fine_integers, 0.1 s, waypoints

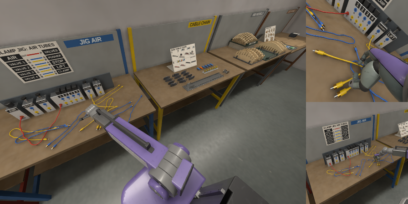R 731 136 59, -4 7 -100, 99 -12 -5, 12, tips 17 26 104, 18 69 105, 7 36 87, -8 31 79, -18 32 70. Base. Camera 16 119 838, 51 -45 -73, -66 -75 0
73127,13554,5940,-22965,-20274,-209,1157,1744,2635,10354,1779,6936,10528,661,3648,8701,-845,3133,7854,-1828,3183,7047,0,0,0

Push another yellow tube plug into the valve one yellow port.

76335,21287,4645,-19795,-23616,-598,1127,1754,2768,10349,1788,6949,10521,653,3684,8655,-838,3146,7784,-1772,3290,7073,-28,9,0
